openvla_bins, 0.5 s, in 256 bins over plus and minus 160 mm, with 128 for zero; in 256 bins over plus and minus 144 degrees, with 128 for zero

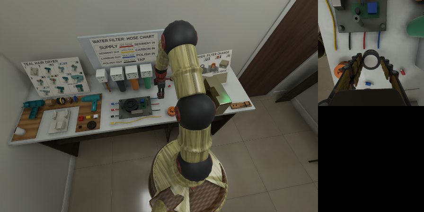R 11 -98 1080, 0 51 86, -15 -85 50, 51. Head -32 59. Camera 990, 0 -51 -86

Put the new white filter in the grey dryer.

42 132 90 128 128 128 81 128 128
